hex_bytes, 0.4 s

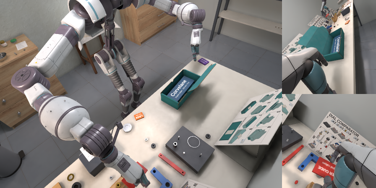R -104 738 176, -1 100 -1, 76 0 -65, 31, tips 24 23 136, 25 93 137, 9 56 80. L 310 790 996, 13 99 -8, 16 5 99, 68, tips 21 2 154, 21 -118 155, 8 -54 93. Base. Camera 907, -8 77 63, 99 10 0

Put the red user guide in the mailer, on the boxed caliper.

C2C6217D87FB7FA516DE28008008008008008008008008007958908308637579B28D580279B80980186A8058008007F3800800800
